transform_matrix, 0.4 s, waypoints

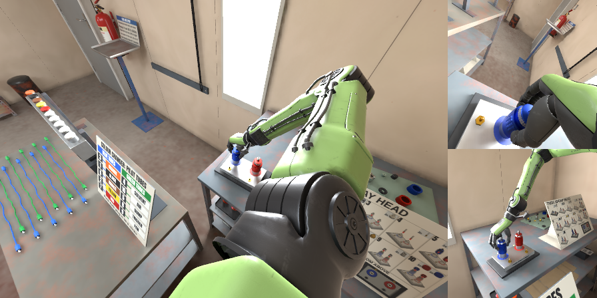R 370 -506 939, -1 -1 -100, 98 -17 -1, 37, tips 14 18 124, 24 70 125, 6 71 125, -10 41 58. Base. Head -52 50. Camera 96 -59 1587, 40 -51 -77, -79 -61 0
matrix: 0.173 0.985 -0.009 0.370 0.985 -0.173 -0.014 -0.506 -0.015 -0.007 -1.000 0.939; gripper: 0.037; thumb: 0.014 0.018 0.124; index: 0.024 0.070 0.125; middle: 0.006 0.071 0.125; ring: -0.010 0.041 0.058
base: 0.000 0.000 0.000
head: -0.909 0.873

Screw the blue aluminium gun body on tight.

matrix: 0.424 0.906 -0.002 0.368 0.906 -0.424 0.001 -0.506 0.000 -0.002 -1.000 0.939; gripper: 0.022; thumb: 0.018 0.035 0.121; index: 0.023 0.062 0.124; middle: 0.006 0.063 0.123; ring: -0.010 0.042 0.056
